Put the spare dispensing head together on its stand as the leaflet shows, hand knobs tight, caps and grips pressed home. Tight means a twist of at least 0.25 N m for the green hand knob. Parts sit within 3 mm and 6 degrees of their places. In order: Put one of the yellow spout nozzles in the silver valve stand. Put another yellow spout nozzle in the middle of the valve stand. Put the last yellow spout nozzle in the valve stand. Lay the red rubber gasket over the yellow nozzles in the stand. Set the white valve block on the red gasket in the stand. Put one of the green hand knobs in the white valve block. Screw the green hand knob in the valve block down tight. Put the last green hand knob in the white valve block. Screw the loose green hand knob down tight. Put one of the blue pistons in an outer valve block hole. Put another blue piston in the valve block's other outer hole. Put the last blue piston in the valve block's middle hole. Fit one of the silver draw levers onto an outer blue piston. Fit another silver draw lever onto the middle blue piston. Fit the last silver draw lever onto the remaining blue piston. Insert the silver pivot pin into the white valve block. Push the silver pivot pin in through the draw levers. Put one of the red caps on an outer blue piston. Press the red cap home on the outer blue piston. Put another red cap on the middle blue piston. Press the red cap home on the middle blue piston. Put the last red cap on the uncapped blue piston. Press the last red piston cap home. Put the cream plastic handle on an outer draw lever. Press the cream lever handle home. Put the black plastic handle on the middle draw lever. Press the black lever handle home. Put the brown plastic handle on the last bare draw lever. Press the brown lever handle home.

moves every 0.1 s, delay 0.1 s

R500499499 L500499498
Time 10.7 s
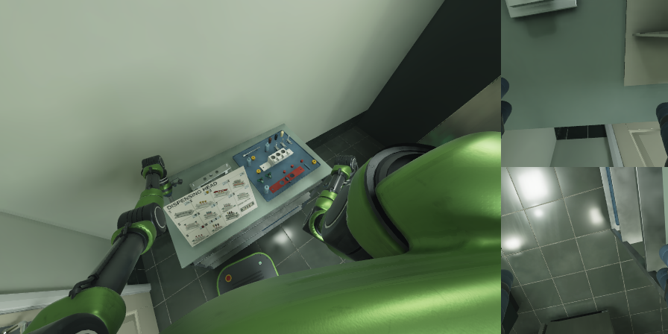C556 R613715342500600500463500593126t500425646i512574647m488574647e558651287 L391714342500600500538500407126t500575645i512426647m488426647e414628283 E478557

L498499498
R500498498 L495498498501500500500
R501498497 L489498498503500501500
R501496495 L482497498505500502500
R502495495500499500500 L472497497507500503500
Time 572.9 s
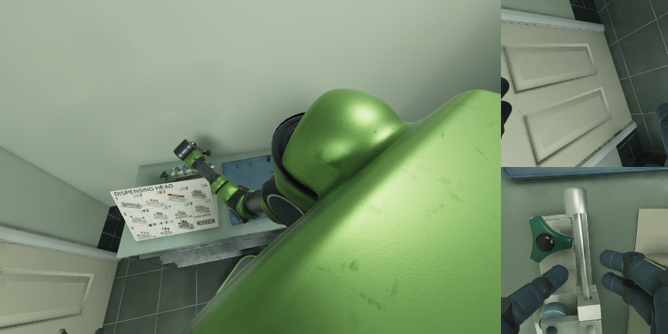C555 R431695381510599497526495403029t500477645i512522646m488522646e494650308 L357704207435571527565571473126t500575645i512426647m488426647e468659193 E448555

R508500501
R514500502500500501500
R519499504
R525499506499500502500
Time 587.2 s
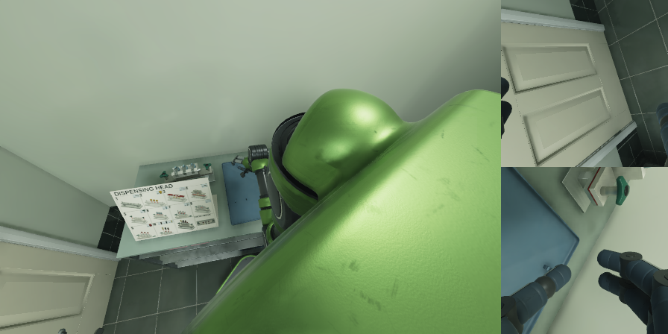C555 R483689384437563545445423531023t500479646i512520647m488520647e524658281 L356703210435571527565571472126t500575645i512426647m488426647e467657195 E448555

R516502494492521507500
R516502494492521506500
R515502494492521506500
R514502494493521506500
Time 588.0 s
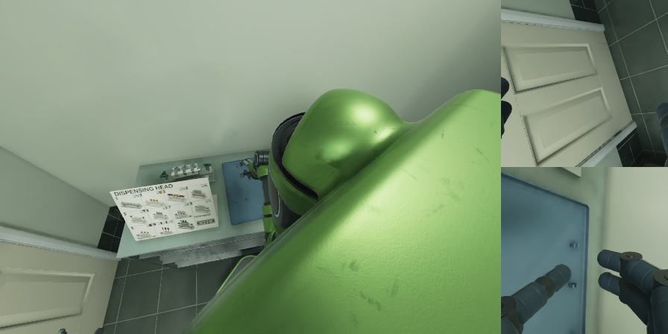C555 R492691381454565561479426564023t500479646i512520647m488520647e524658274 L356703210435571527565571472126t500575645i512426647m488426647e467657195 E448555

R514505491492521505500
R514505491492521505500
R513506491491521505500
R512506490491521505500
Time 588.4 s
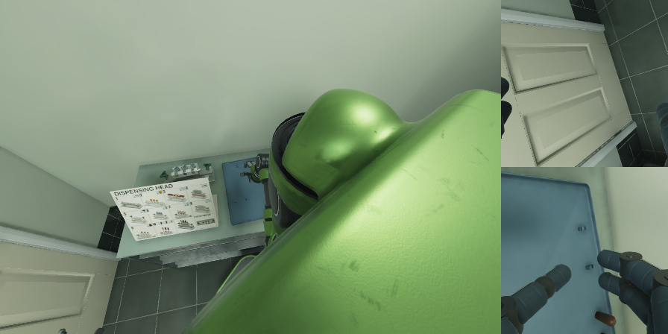C555 R497693378465568564500431573023t500479646i512520647m488520647e524657270 L356703210435571527565571472126t500575645i512426647m488426647e467657195 E448555

R512507491491521505500
R512507491491521505500
R512508491491521505500
R512508491491521505500
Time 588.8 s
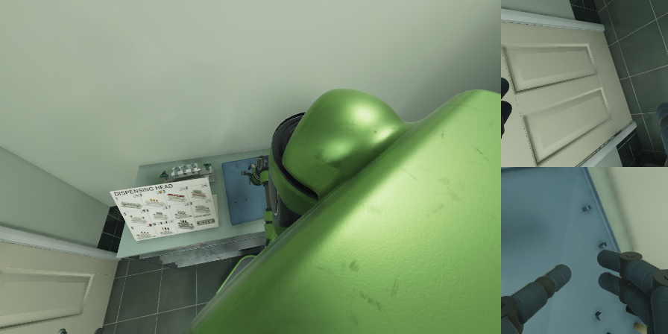C555 R501695375476573564522440577023t500479646i512520647m488520647e524657268 L356703210435571527565571472126t500575645i512426647m488426647e467657195 E448555

R512508490490521505500
R511508490491519505500
R508506493493514503500
hold
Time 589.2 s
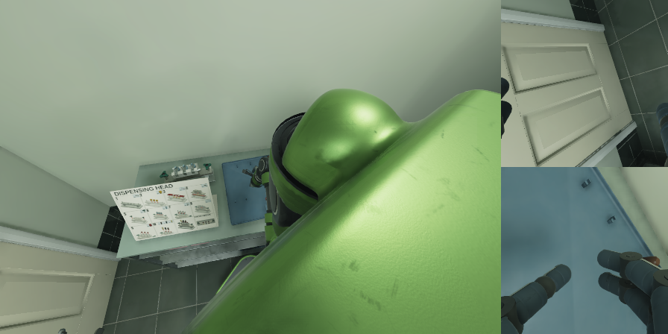C555 R504698372486579560541449576023t500479646i512520647m488520647e524657267 L356703210435571527565571472126t500575645i512426647m488426647e467657195 E448555

R502501498
hold
hold
R504503496497506502500
R507507493494513503500
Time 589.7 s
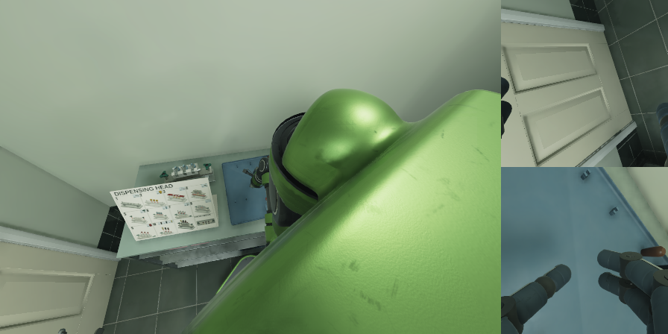C555 R505699372487579560543450575023t500479646i512520647m488520647e524657266 L356703210435571527565571472126t500575645i512426647m488426647e467657195 E448555

R509510490491518504500
R509510489490520504500
R509510489489521504500
R509510489489521504500
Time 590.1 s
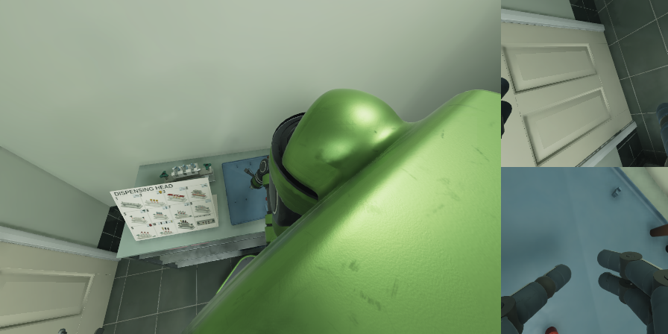C555 R508702369495584553559460570023t500479646i512520647m488520647e524656266 L356703210435571527565571472126t500575645i512426647m488426647e467657195 E448555

R509510489489521504500
R508510490489520504500
R509511490489520504500
R510511490490520504500
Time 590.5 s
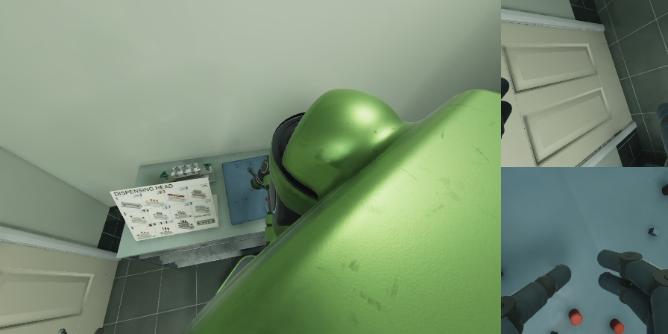C555 R510705365502590543576471558023t500479646i512520647m488520647e523657266 L356703210435571527565571472126t500575645i512426647m488426647e467657195 E448555

R512511489490520504500
R513511488489520504500
R513511488489520504500
R513511489489521504500
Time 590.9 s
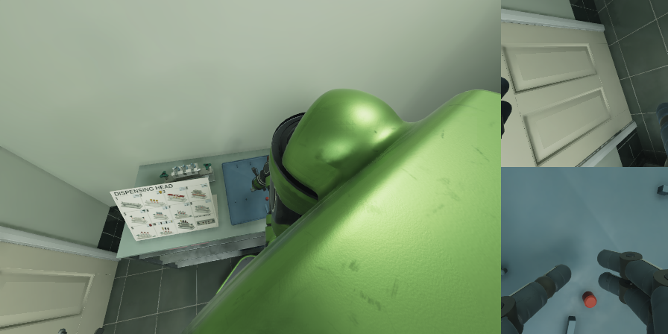C555 R514709361506595530589481542023t500479646i512520647m488520647e523657266 L356703210435571527565571472126t500575645i512426647m488426647e467657195 E448555

R512511489489521504500
R512511489489520504500
R512511489488520504500
R512512488488519504500
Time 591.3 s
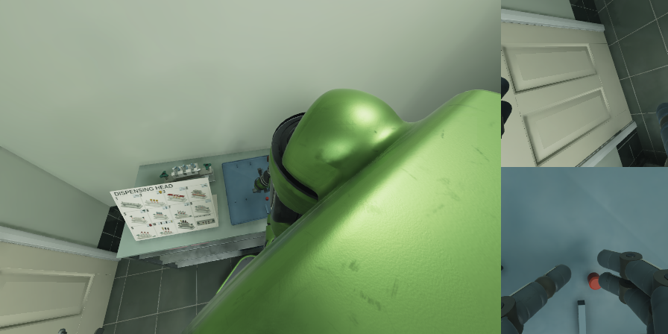C555 R518713358507598516597489522023t500479646i512520647m488520647e521657267 L356703210435571527565571472126t500575645i512426647m488426647e467657195 E448555

R512511489490517503500
R511511490492514502500
R510510491494510502500
R508509491495507501500
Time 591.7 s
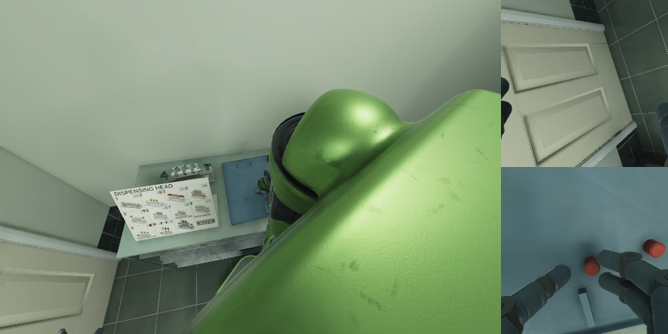C555 R522717354506600504600494505023t500479646i512520647m488520647e521657268 L356703210435571527565571472126t500575645i512426647m488426647e467657195 E448555

hold
R503503496
hold
hold
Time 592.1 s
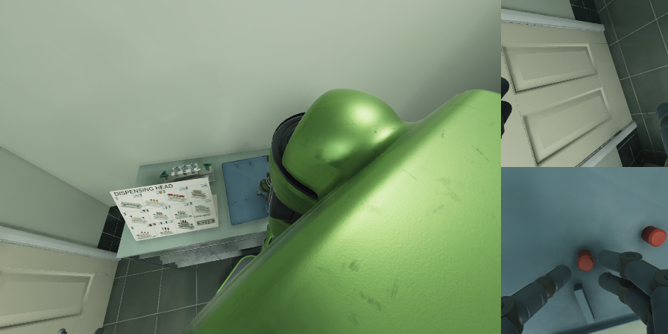C555 R523719352505600500600495500023t500479646i512520647m488520647e520657268 L356703210435571527565571472126t500575645i512426647m488426647e467657195 E448555

hold
R500500500
R500501500
R500502500
R500504500
R500507500
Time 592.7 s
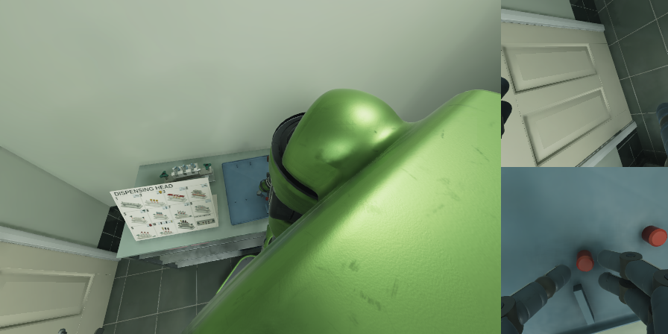C555 R523720352505600500600495500023t500479646i512520647m488520647e520657268 L356703210435571527565571472126t500575645i512426647m488426647e467657195 E448555

R500509500
R500509500
R501508500
R501506500
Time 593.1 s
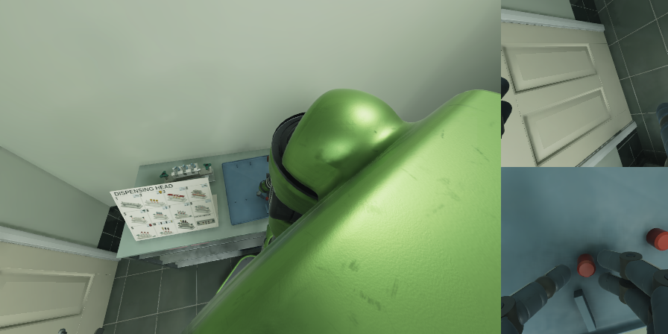C555 R523722352505600500600495500023t500479646i512520647m488520647e520657268 L356703210435571527565571472126t500575645i512426647m488426647e467657195 E448555

R501504500
R501502500
hold
hold
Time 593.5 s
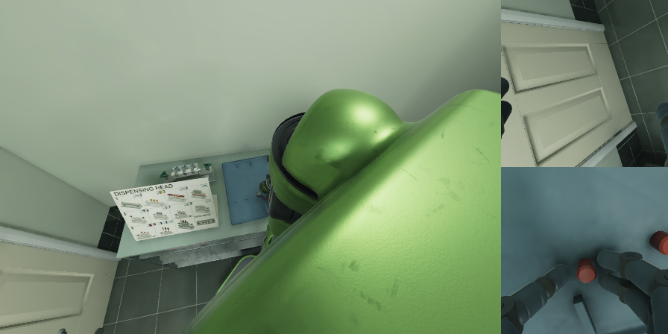C555 R523724352505600500600495500023t500479646i512520647m488520647e520657269 L356703210435571527565571472126t500575645i512426647m488426647e467657195 E448555

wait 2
R500500500t500503499i500499499m500498499
Rt500506498i500496499m500495499
R499500500t500505500i500496500m500495500
Ri500492501
Rt500503501i500497501m500496500
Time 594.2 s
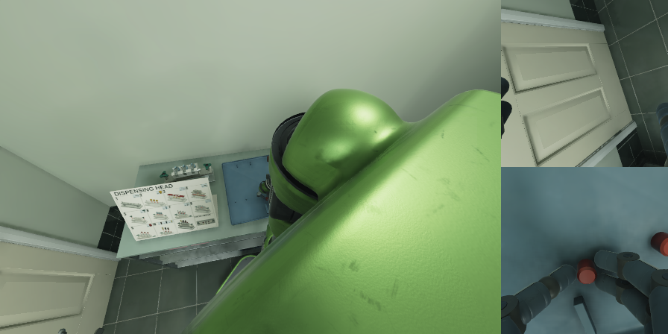C555 R523724353505600500600495500014t500484645i512516646m488515647e521657269 L356703210435571527565571472126t500575645i512426647m488426647e467657195 E448555

Rt500504500i500496500m500495500
Rt500502499i500499499m500498499
Rt500502499m500498499
Ri500499499
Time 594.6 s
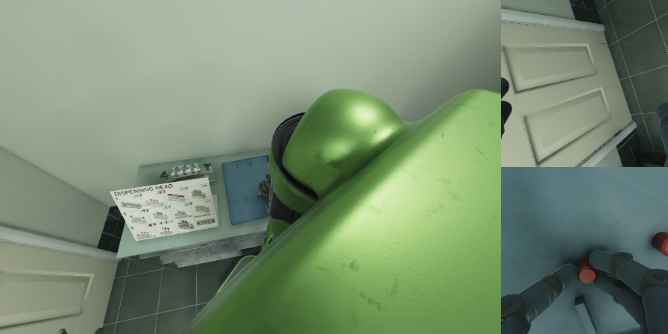C555 R523724353505600500600495500011t500486645i512513646m488515647e521657269 L356703210435571527565571472126t500575645i512426647m488426647e467657195 E448555

Rt500504499i500498500m500495499
hold
Ri500498500
R501498499501500500500i500498499
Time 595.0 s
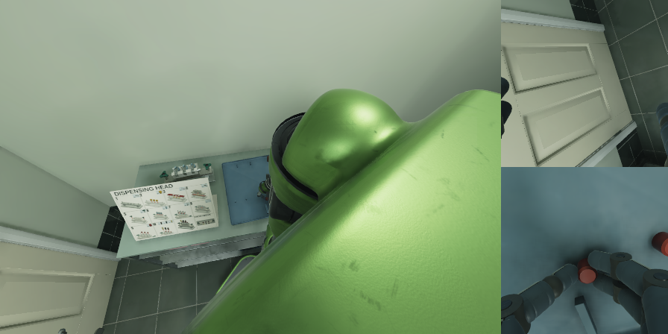C555 R523724353505600500600495500009t500486645i512512646m488514647e521657269 L356703210435571527565571472126t500575645i512426647m488426647e467657195 E448555

R501495499502500500500t500504499i500498499m500495498
R501490499503500500500
R501484499505500499500
R500476500507500499500
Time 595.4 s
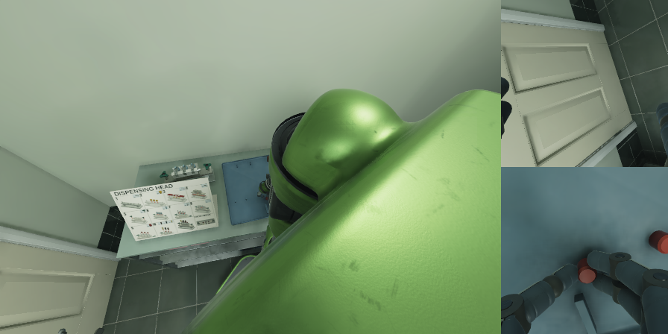C555 R523722352505600503600494500009t500486645i512511646m488514647e520657267 L356703210435571527565571472126t500575645i512426647m488426647e467657195 E448555

R497468500510500498500
R491464505511498498500
R484463511511496498500
R476466519509494498500
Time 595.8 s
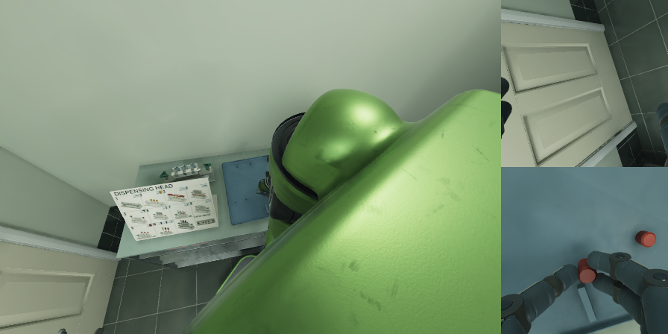C555 R520711354508599514600492501009t500486645i512511646m488514647e520656261 L356703210435571527565571472126t500575645i512426647m488426647e467657195 E448555

R470471525508493499500
R467475529507493500500
R465477530507493501500
R464476531507494501500
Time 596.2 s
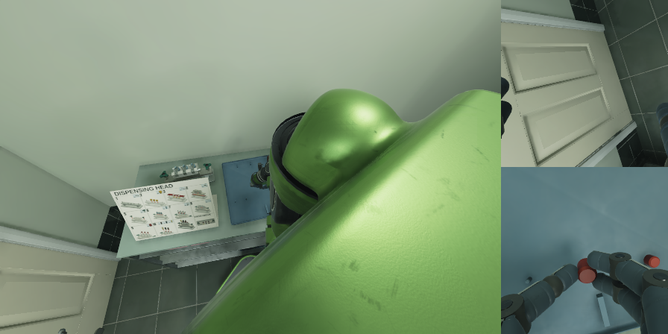C555 R510702363508597523599490508009t500486645i512511646m488514647e523657266 L356703210435571527565571472126t500575645i512426647m488426647e467657195 E448555

R463476531506495502500
R464476531506496502500
R464477530505497503500
R463478529505498503500
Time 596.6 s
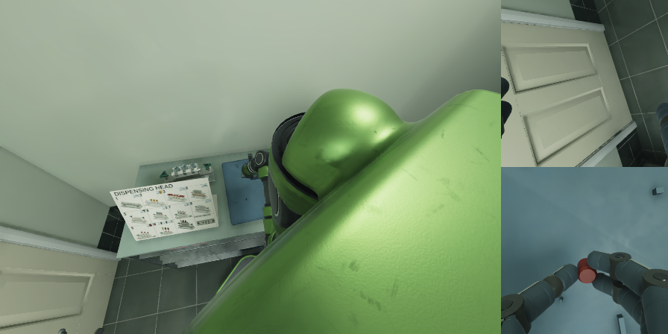C555 R498694374505595530599491512009t500486645i512511646m488514647e524658276 L356703210435571527565571472126t500575645i512426647m488426647e467657195 E448555

R460477527505499504500
R458478525504499504500
R457479522503499504500
R456481520503499504500
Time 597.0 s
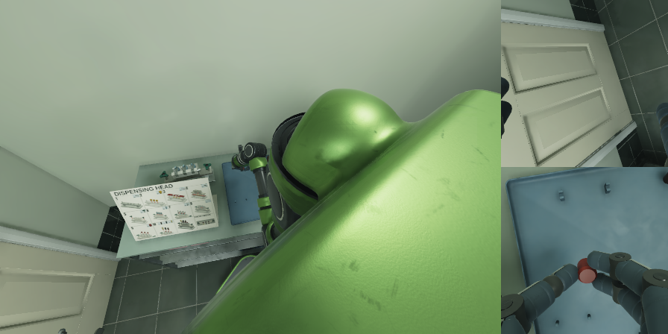C555 R484687382501594534599494513009t500486645i512511646m488514647e523658286 L356703210435571527565571472126t500575645i512426647m488426647e467657195 E448555

R455482517502499505500
R453482514502499505500
R452481510501498505500
R452482507500498504500
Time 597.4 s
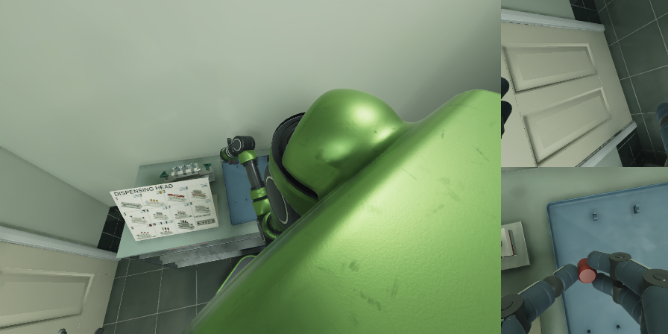C555 R469682388496593536599498514009t500486645i512511646m488514647e519657294 L356703210435571527565571472126t500575645i512426647m488426647e467657195 E448555

R453482504500498504500
R453483504499498504500
R452484506499499505500
R450485507498499505500
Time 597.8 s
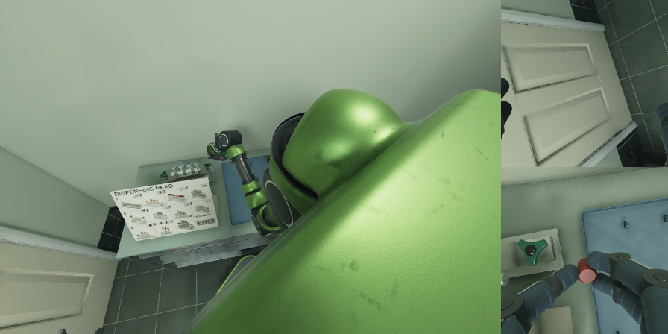C555 R453676390492593535599502516009t500486645i512511646m488514647e513655302 L356703210435571527565571472126t500575645i512426647m488426647e467657195 E448555

R449486505498499504500
R449487501497499504500
R449488498497499503500
R449489496496498503500
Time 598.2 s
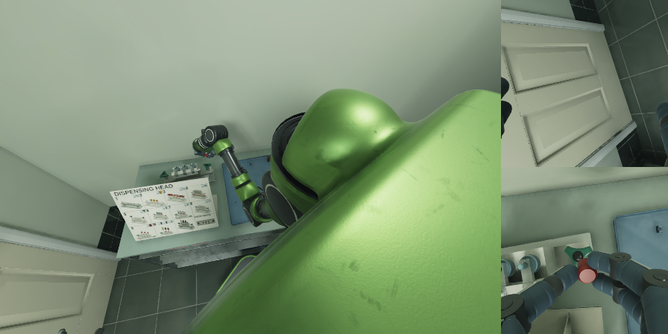C555 R436672391488594532598507517009t500486645i512511646m488514647e506652309 L356703209435571527565571472126t500575645i512426647m488426647e467657195 E448555

R450492495496498502500
R450494493495498501500
R450496491495497500500
R449497488494497500500
